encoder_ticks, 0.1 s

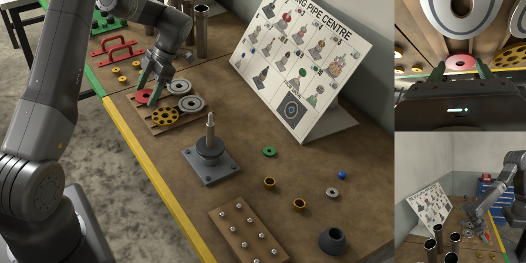R joints -40 56 67 19 81 33, 442 335 26, -50 0 -87, 0 -100 0, 73. Torso joints 480. Base. Camera 114 -599 809, 34 64 -69, 87 -48 -2
1592,2690,2813,2264,2965,2421,73,480,0,0,2048

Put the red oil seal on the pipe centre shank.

1593,2691,2812,2264,2966,2421,50,480,0,0,2048
